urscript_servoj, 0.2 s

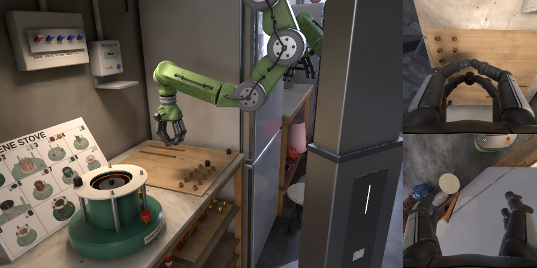R joints 14 -21 88 50 108 162 3, 466 -295 318, 0 0 -100, 0 100 0, 126, tips 18 -74 147, 18 74 147, -18 74 147, -18 -74 147. L joints 43 -24 47 85 129 137 -55, 324 424 160, 1 0 -100, 77 64 0, 0, tips 19 7 143, 18 -6 142, -18 -16 146, -18 16 146. Torso joints 843. Base. Camera -659 726 542, 87 -37 -33, -41 -91 -4
servoj([0.2496, -0.3611, 1.5399, 0.8722, 1.8799, 2.8254, 0.0592]) # right
rq_move(0) # right
set_thumb([0.018, -0.074, 0.147]) # right
set_index([0.018, 0.074, 0.147]) # right
set_middle([-0.018, 0.074, 0.147]) # right
set_ring([-0.018, -0.074, 0.147]) # right
servoj([0.7582, -0.4214, 0.8167, 1.4806, 2.2498, 2.3877, -0.9594]) # left
rq_move(255) # left
set_thumb([0.019, 0.007, 0.143]) # left
set_index([0.018, -0.006, 0.142]) # left
set_middle([-0.018, -0.016, 0.146]) # left
set_ring([-0.018, 0.016, 0.146]) # left
set_torso([0.843])
set_base([0.000, 0.000, 0.0000])

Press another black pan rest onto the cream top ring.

servoj([0.8965, -0.3970, 0.8875, 1.4103, 2.2048, 2.4362, -1.1355]) # left
set_thumb([0.019, 0.005, 0.142]) # left
set_index([0.018, -0.002, 0.141]) # left
set_middle([-0.018, -0.001, 0.140]) # left
set_ring([-0.018, 0.000, 0.140]) # left
set_base([0.000, 0.000, -0.0001])
